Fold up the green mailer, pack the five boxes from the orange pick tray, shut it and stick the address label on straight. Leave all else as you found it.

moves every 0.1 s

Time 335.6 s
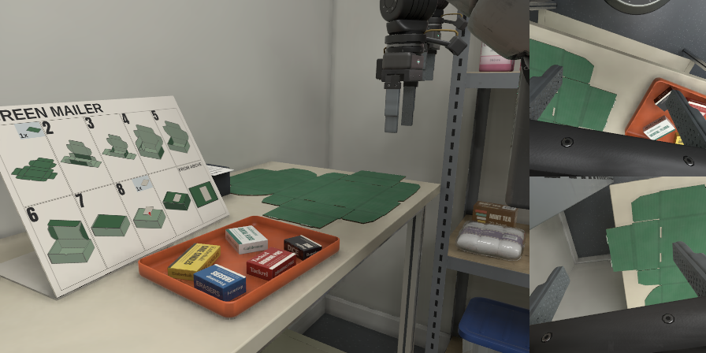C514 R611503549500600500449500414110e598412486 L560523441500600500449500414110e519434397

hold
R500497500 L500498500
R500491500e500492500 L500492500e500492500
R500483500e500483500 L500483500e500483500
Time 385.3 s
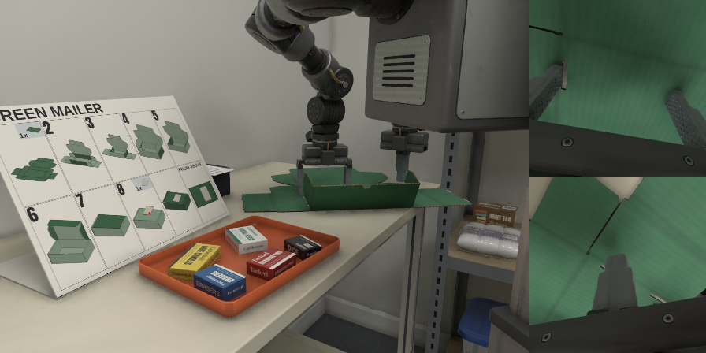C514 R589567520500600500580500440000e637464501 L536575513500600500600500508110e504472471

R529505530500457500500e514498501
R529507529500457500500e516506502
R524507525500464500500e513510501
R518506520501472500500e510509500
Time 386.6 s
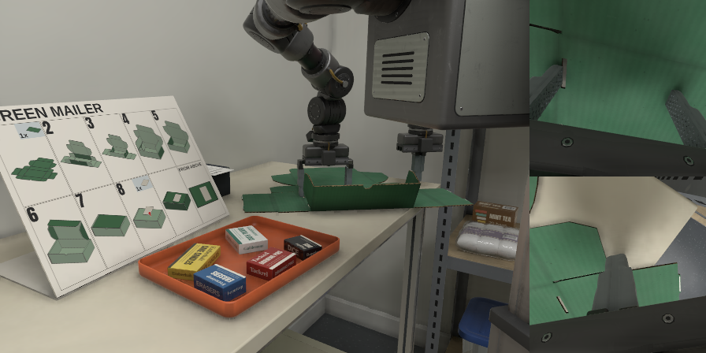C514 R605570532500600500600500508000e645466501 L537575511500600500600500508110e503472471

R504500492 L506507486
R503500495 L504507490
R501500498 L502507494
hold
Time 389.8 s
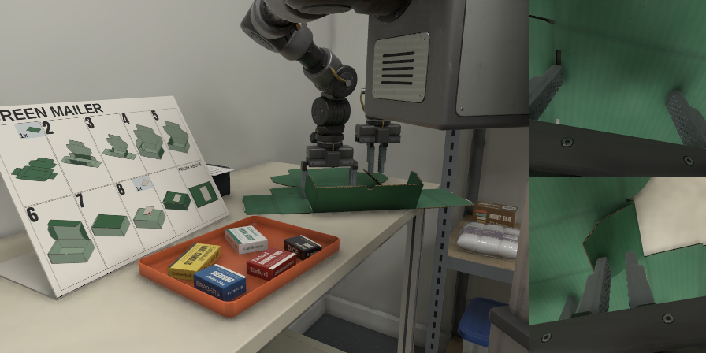C514 R574565529501600500600499509025e619467498 L539575507500600500600500508109e502471471

R498518501500500501506
R499516501
R499513501
R499508501
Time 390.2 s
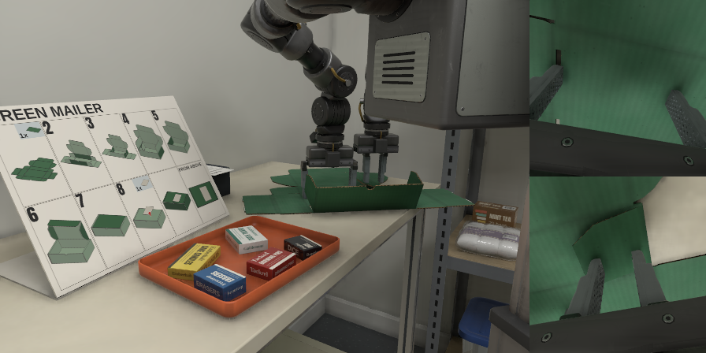C514 R573571529500600500600500509031e617472498 L539575507500600500600500508109e502471471

R499502501
R498491501
R496481500 L500506499499501500460
R496476501 L499501500501501499460
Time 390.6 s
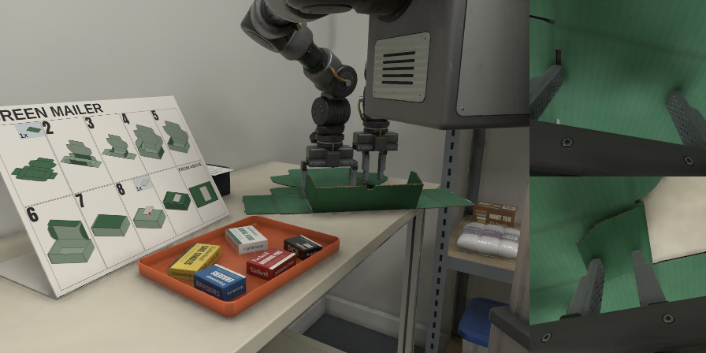C514 R573568529500600500600500509031e617469498 L539575507500600500600500508109e502471471

R498479501499500499503 L497494502502500498460
R511490502496500499503 L494485504504500498500
R523504503493500499487 L493477505505500498466
R528514505490500499500 L492474505505500498500
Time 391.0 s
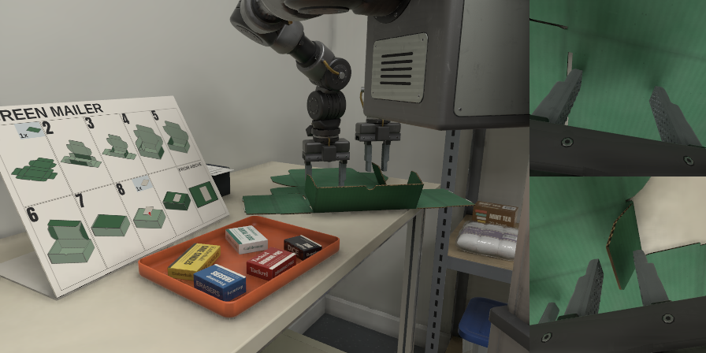C514 R576563530501600495600500509034e619467498 L536570508502600505600497508069e496467470

R523516506489500499467 L493475505505499497500
R511511504493500499500 L489481506506499497500
R502504501 L484487506508499496500
L480492506510498496500
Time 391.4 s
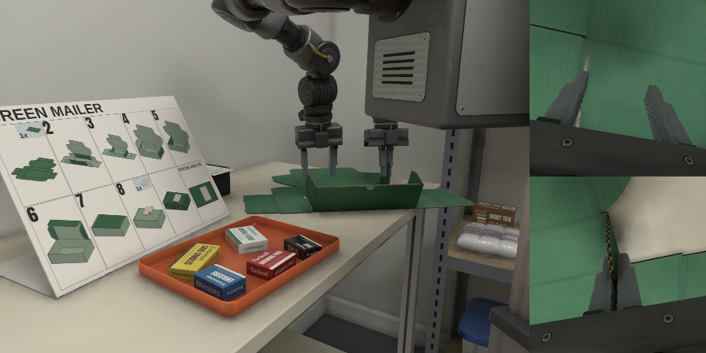C514 R583567532502599485600500509003e617471497 L532561511507599514599492509060e486461467

R500502498501500500500 L478498505511498496500
R501501498506500501500 L477501506511498495500
R501499496513500501500e531485508 L476502507511498495500
R501498494520500502500 L476501507512498495500
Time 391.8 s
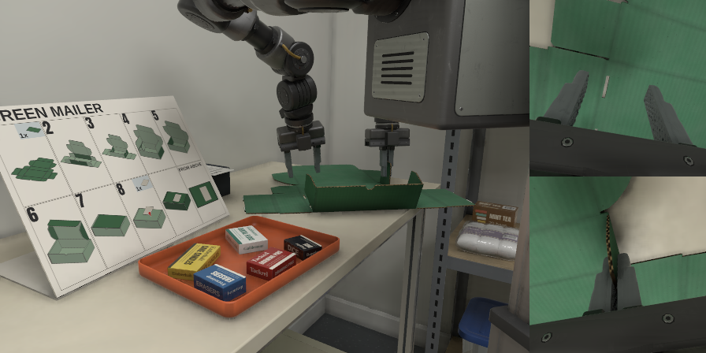C514 R583567531501600494600499509003e623468499 L522561514513595530598484510060e471463461

R501497492525500503500 L476502506512498495500
R501497490528500504500 L476502506512498495500e468509479
R500498489528499503500 L477501506511498495500
R500499489528499503500 L480500505510498495500
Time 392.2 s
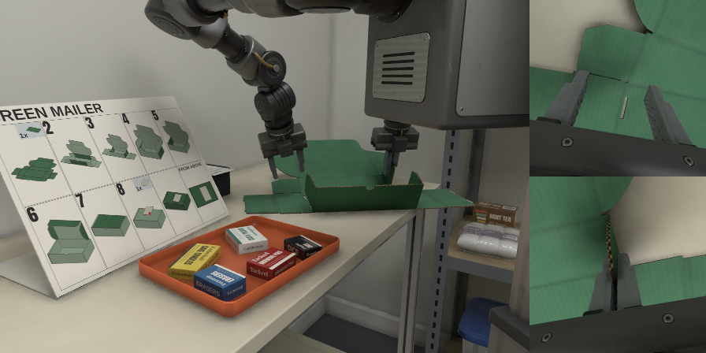C514 R583565528498595530600499508003e634464501 L513561516518587545596475509060e458467453

R500500490527499503500 L484501503508499496500
R500501491523499503500 L491501502
R500502492518499502500
R500503495510500501500
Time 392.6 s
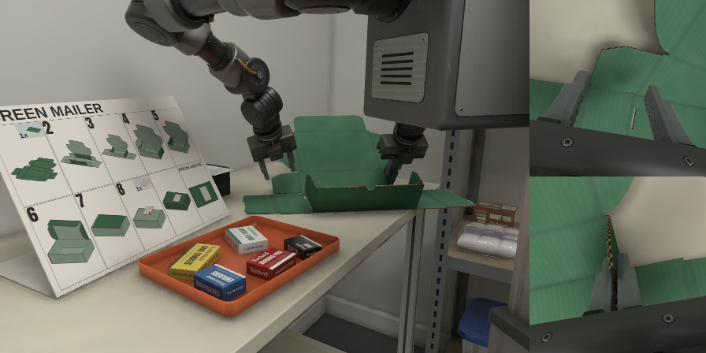C514 R583564524495579561600500509003e630467500 L508561517521583552595471508060e452469448

hold
hold
hold
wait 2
L500500499
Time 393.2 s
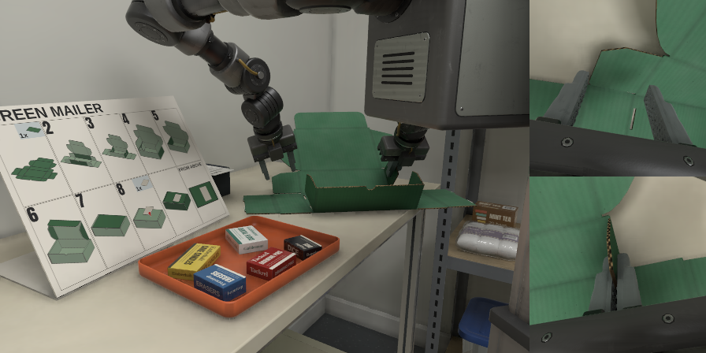C514 R583564524495578563600499508003e628468500 L508561517521583552595471508060e452469448

hold
hold
hold
L499509507
L499517514501499500500
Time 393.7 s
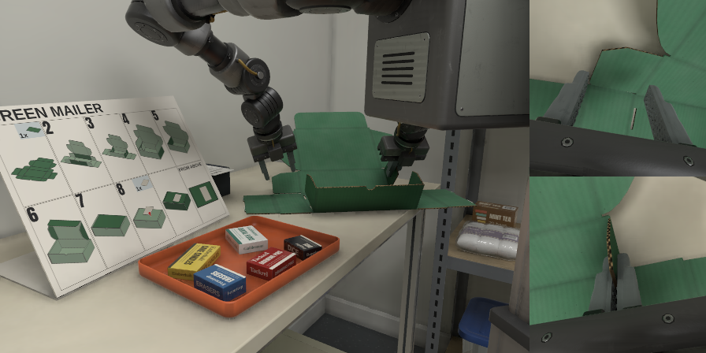C514 R583564524495577563600499508003e628468500 L508562518521583552595471508060e453470448

L500520517
L501517517
L505510511
L508503504
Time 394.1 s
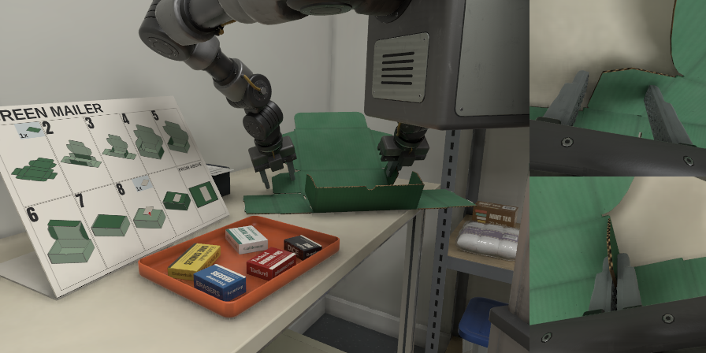C514 R583564524495578563600499508003e628468500 L509569524521583552595471509060e457476452

L510495496
L511489490500500500503
L513485486499500501497
R499504499500499501500 L516483484499501503492e504484504
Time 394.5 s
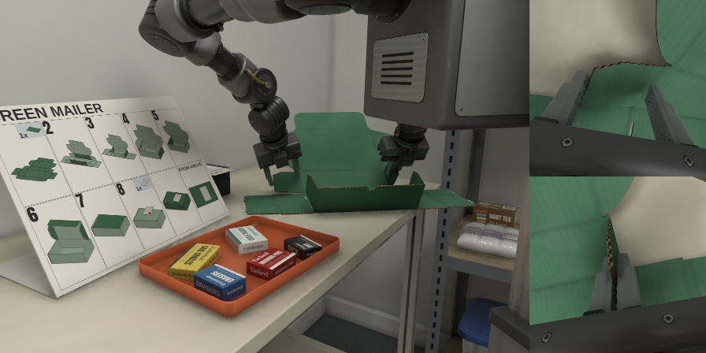C514 R583564524496578563600498508003e628468500 L511567521519583553596472509063e457473452

L519484485499501506500e512481510
L523487487499501507493
L523489489499500509500
L524491491499500509496
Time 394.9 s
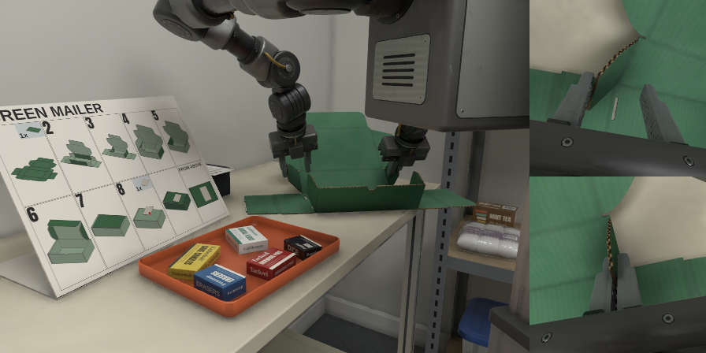C514 R584564524495577563600499509003e628468500 L520560514510585552598483509050e464466457

L524494494499500508500
L524496498499500506494
L524500503
L524504507500500498491
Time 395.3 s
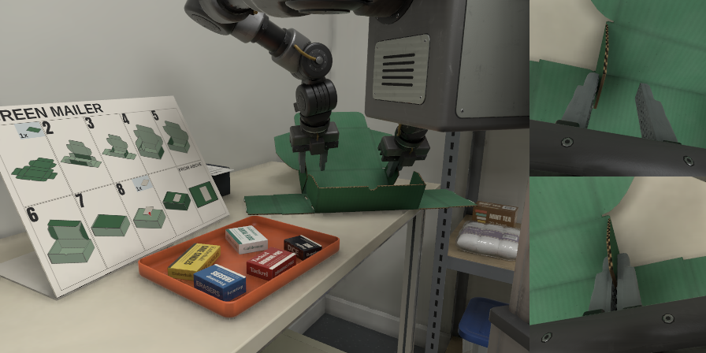C514 R584564524495577563600499509003e628468500 L530558513503586551599491509041e477464464

L520508510500500495500
L516511513500500493494
L512512515501500493500e500513501
L508513514501500493500e498513499
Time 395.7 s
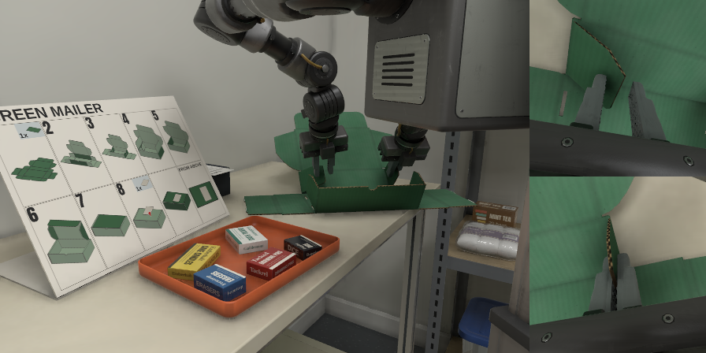C514 R584564524496578563600499509003e628468500 L537562518510585551598483509026e480469465

L505512514501500495500
L502513512500500496500
L501508508
L499502502500500500505
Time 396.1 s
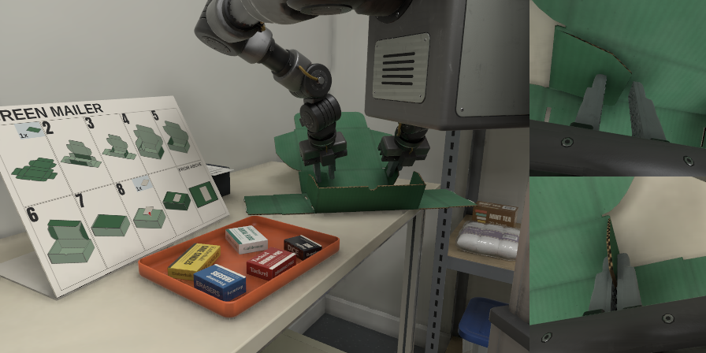C514 R584564524495578563600499509003e628468500 L539567522515585551597477509026e480474465

L493494495
L486489489500500503508
L478488485499500508500
L476490485498500512486
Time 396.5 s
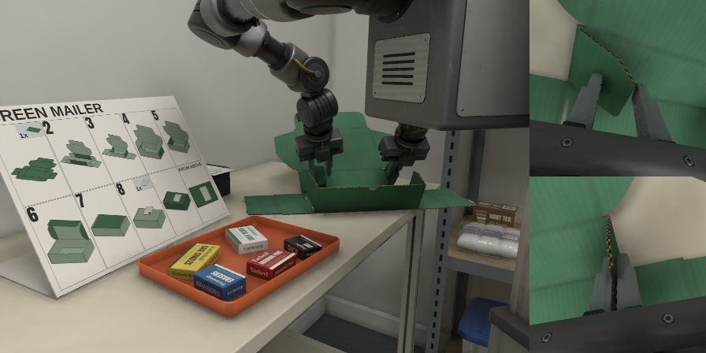C514 R584564524496578563600499509003e628468500 L533563518510585551598483509034e477469464

L482495491493500510500
L490500497487501504500
L493503499480501501500
L492504498476501501500
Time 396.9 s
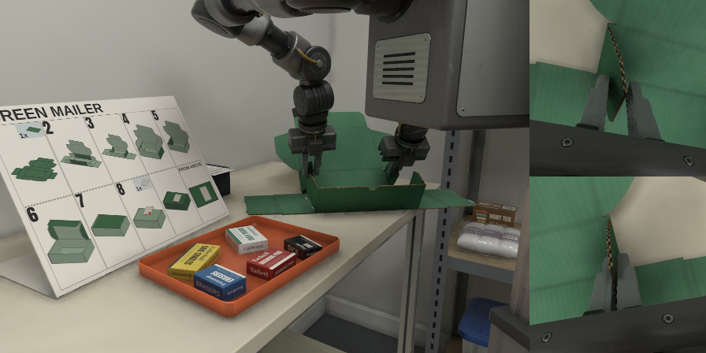C514 R584564524495577563600499509003e628468500 L528562515503593536599493509020e479465465

L493503498474501501500
L493502497473501500500
L493501497473501500500
L493501496474501500500
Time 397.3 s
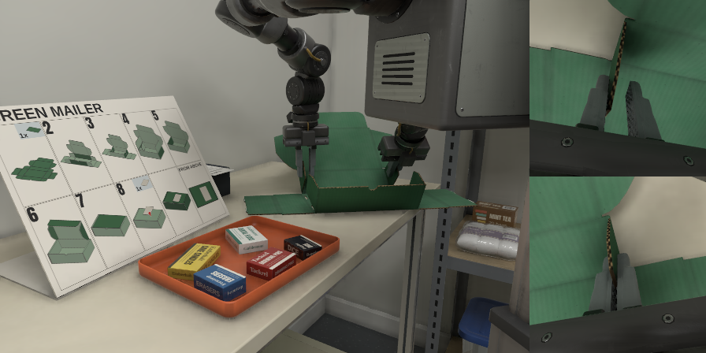C514 R584564524495578563600499509003e628468500 L525563514503600504599497510020e492465469

L494501497478501500500
L496500498483500500480
L499499500491500500500
hold
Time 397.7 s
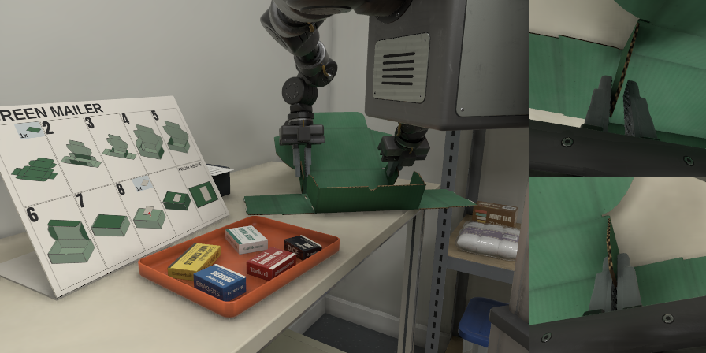C514 R584564524495578563600499509003e628468500 L523562513503597475600500509007e513471472

hold
hold
hold
hold
R499503499500500501522
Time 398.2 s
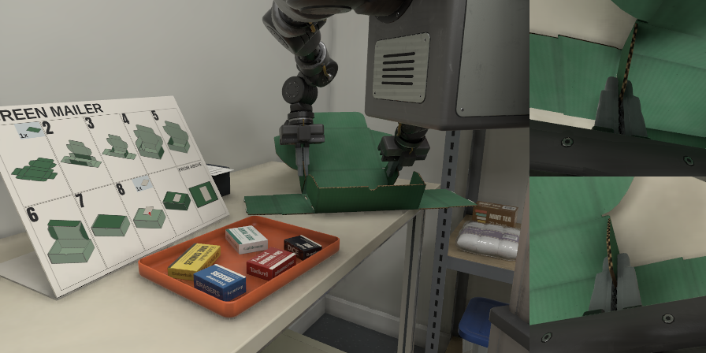C514 R584564524495578563600499509003e628468500 L523562513503597475600500509002e513471472

hold
hold
R499502500
hold
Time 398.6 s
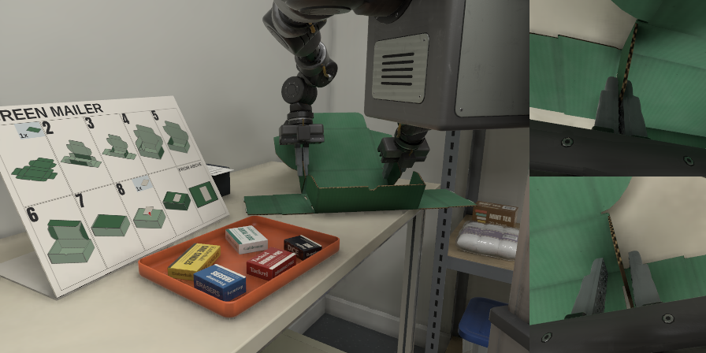C514 R583565523495578563600499509025e628469500 L523562513503597474600499509002e514471472

hold
R500494495e497493500
R501484487499500501500e495485499 Le498497500
R502476478496504503540 L499503497503500501500
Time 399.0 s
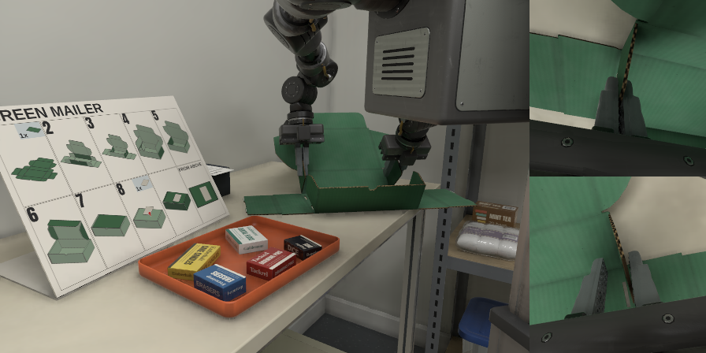C514 R583562521494578563600500509025e627465500 L523562513503596474600500509002e514471472

R504473469492510507540e498474498 L501504494509500502500
R505475467487519511540e499465497 L501505492514500502500
R505483466481527514540e511472499 L501506491519500501500
R505488469477534515535e521481501 L501507491521500501500
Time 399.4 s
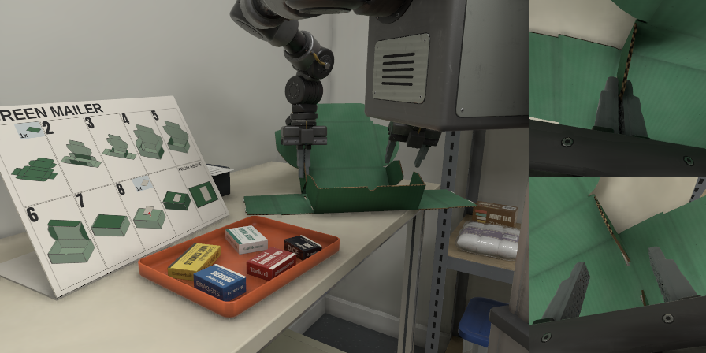C514 R585553510495585553599512489064e628454499 L523563511500599489600501510002e494465470

R506493475477538514500e525491502 L502508491522500502500
R504495483478540513500e525498502 L503509492523500502500e467509489
R501498491481541511500e521503502 L503510492523500502500
R499500497482543508500e516506502 L502511492523500502500
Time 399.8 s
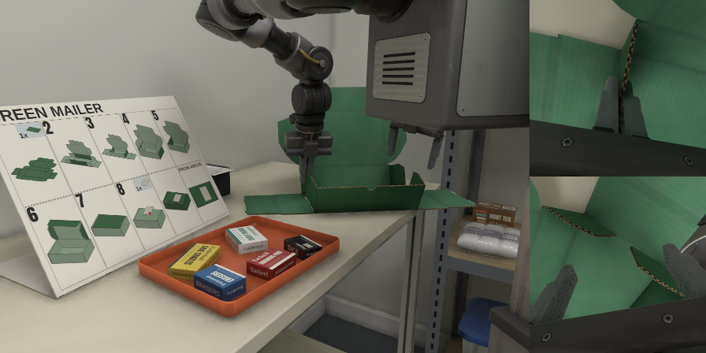C514 R587550500498597523568518429092e638452500 L524566507496596527599501510002e479467465

R498501500484543505500 L501511493521500502500
R499501501486539503500 L501509495515501501500
R499501501489532501500 L501506497507500500500
R499501501492521500500 L500503499501500500500
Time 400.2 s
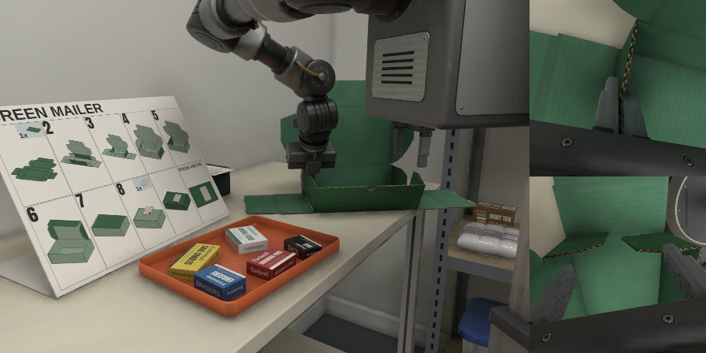C514 R587550500500600503518503402092e641456500 L524568505495587549599500510002e476472464

R500500501496509500500
R500500500 L500503499
hold
hold
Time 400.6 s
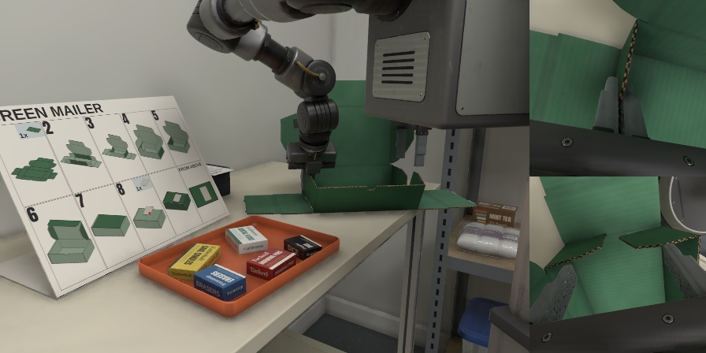C514 R587550500500600500510500401092e642457501 L524568505495587549599500510002e476472464

R500505500501501500500
R500509499
R499510499500501501500
R499509500500500501487
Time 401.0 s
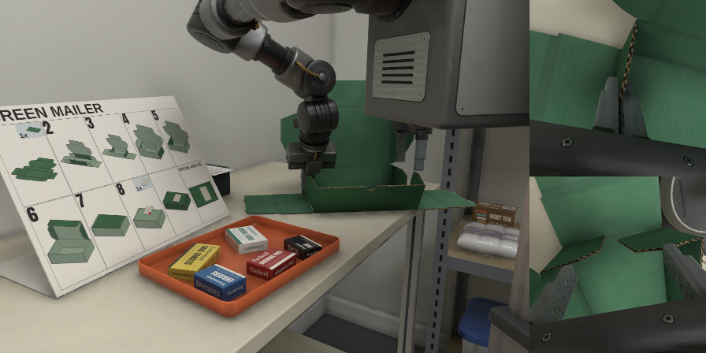C514 R587553499500600500509500400092e641459501 L524568505495587549599500510002e476472464

R500509503
R500509505500500500476
R499509506
R499509506500500500495e497502500
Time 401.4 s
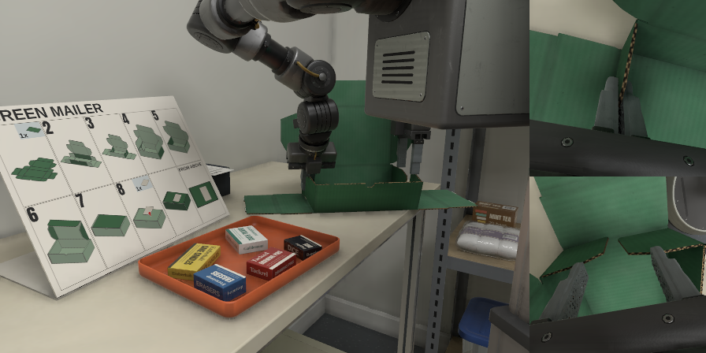C514 R586556501499600500509500400067e641461501 L524568505495587549599500510002e476472464

R500509504
R500509503 L500502499499500499522
hold
L500502500
